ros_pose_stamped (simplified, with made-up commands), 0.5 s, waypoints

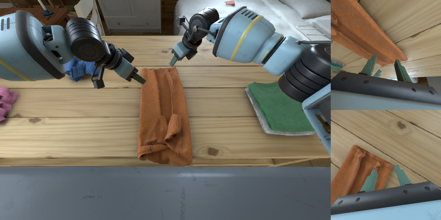R 698 -51 893, 33 33 -89, 71 -71 1, 50. L 559 108 922, 34 -38 -86, 74 67 0, 50. Base. Head 0 58. Camera 194 0 1263, 53 0 -85, 0 -100 0
right_pose: {position: {x: 0.6984, y: -0.0513, z: 0.8930}, orientation: {x: -0.896, y: -0.373, z: -0.223, w: 0.089}}
right_gripper: {position: 0.0503}
left_pose: {position: {x: 0.5595, y: 0.1077, z: 0.9224}, orientation: {x: 0.388, y: 0.882, z: -0.110, w: 0.243}}
left_gripper: {position: 0.0504}
base: {forward: 0.0000, left: 0.0000, turn_left: 0.000}
head: {pan: 0.001, tilt: 1.012}

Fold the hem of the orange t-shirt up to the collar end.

right_pose: {position: {x: 0.7066, y: -0.0545, z: 0.8815}, orientation: {x: -0.893, y: -0.370, z: -0.238, w: 0.099}}
right_gripper: {position: 0.0553}
left_pose: {position: {x: 0.6670, y: 0.1166, z: 0.8961}, orientation: {x: 0.368, y: 0.894, z: -0.099, w: 0.238}}
left_gripper: {position: 0.0554}
base: {forward: -0.0001, left: 0.0000, turn_left: 0.000}
head: {pan: 0.001, tilt: 1.010}
